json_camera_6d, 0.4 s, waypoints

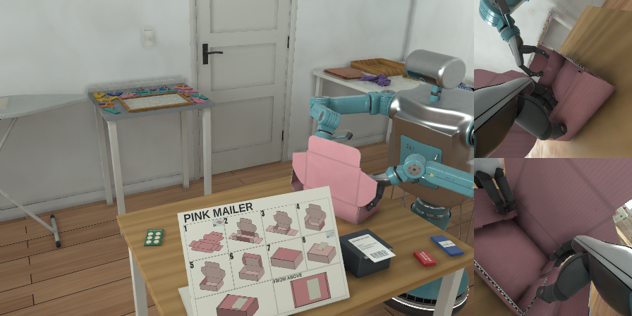R 309 70 1625, 4 90 44, -59 38 -72, 56, tips 15 11 124, 21 84 125, 4 79 124. L 436 158 1483, -37 90 23, 71 43 -56, 38, tips 14 -20 124, 22 -73 125, 4 -73 125. Base. Camera 801, 1 -91 -41
{"right": {"position": [0.309, 0.070, 1.625], "rotation": [0.808, 0.235, -0.540, -0.588, 0.377, -0.716], "gripper": 0.056, "thumb": [0.015, 0.011, 0.124], "index": [0.021, 0.084, 0.125], "middle": [0.004, 0.079, 0.124]}, "left": {"position": [0.436, 0.158, 1.483], "rotation": [0.605, 0.045, 0.795, 0.708, 0.428, -0.562], "gripper": 0.038, "thumb": [0.014, -0.020, 0.124], "index": [0.022, -0.073, 0.125], "middle": [0.004, -0.073, 0.125]}, "base": [0.000, 0.000, 0.000]}

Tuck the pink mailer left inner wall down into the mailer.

{"right": {"position": [0.309, 0.077, 1.629], "rotation": [0.808, 0.235, -0.541, -0.588, 0.386, -0.711], "gripper": 0.059, "thumb": [0.015, 0.009, 0.124], "index": [0.021, 0.084, 0.125], "middle": [0.004, 0.084, 0.125]}, "left": {"position": [0.435, 0.161, 1.485], "rotation": [0.607, 0.083, 0.791, 0.708, 0.395, -0.585], "gripper": 0.038, "thumb": [0.015, -0.020, 0.124], "index": [0.021, -0.073, 0.125], "middle": [0.004, -0.073, 0.125]}, "base": [0.000, 0.000, 0.000]}
